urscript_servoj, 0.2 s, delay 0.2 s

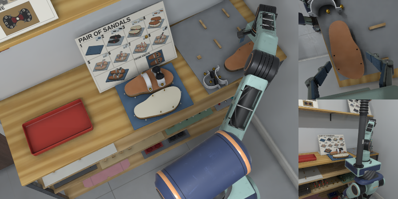R joints 54 48 12 71 -10 62 -135, 441 -453 61, 0 0 -100, 100 5 0, 124. Torso joints 305. Base. Camera -124 277 1428, 38 -13 -92, -44 -90 -5
servoj([0.9508, 0.8387, 0.2062, 1.2390, -0.1744, 1.0842, -2.3510])
rq_move(25)
set_torso([0.305])
set_base([0.000, 0.000, 0.0000])

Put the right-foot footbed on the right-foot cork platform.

servoj([0.9507, 0.8401, 0.2058, 1.2440, -0.1754, 1.0763, -2.3498])
rq_move(35)
set_base([0.000, 0.000, -0.0001])
